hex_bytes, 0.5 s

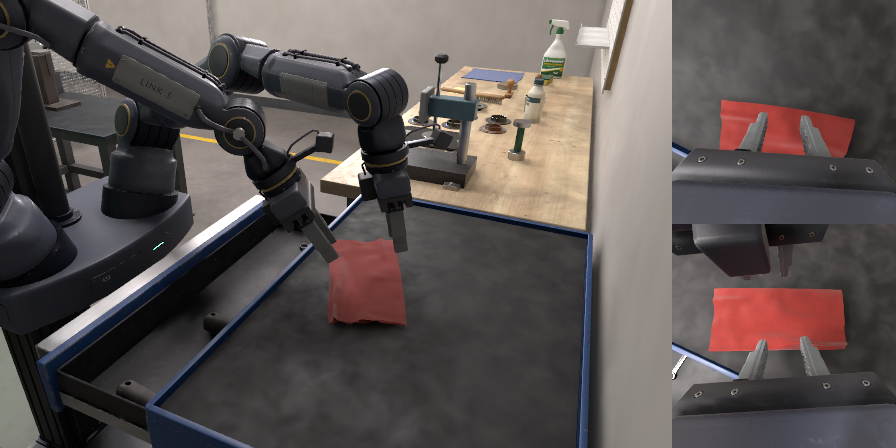R -7 396 690, 54 84 0, 6 -4 -100, 42. L 102 393 715, 19 98 -1, 6 -2 -100, 42. Camera 572, 1 46 89, 100 -1 0

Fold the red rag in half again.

82079B9117DE82A8C89DF77A8AB9047FD7FB8C29E5
